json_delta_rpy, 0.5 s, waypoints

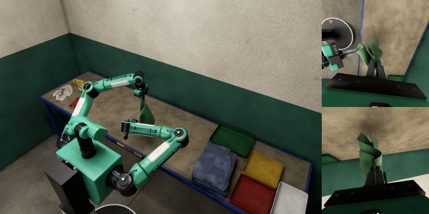R 531 49 317, 78 20 -60, -21 98 4, 5. L 625 78 476, 10 0 -100, 100 0 10, 6. Base. Camera -365 -788 1470, 63 45 -63, 58 -82 0

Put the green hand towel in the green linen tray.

{"right": {"position": {"x": 10.3, "y": -39.3, "z": 10.9}, "rotation": {"roll": -7.4, "pitch": 4.8, "yaw": 15.7}, "grip": 0.00}, "left": {"position": {"x": -2.2, "y": 6.2, "z": 0.8}, "rotation": {"roll": 0.0, "pitch": -1.0, "yaw": 0.0}, "grip": 0.07}, "base": {"forward": -0.3, "left": 0.0, "turn_left": 0.0}}
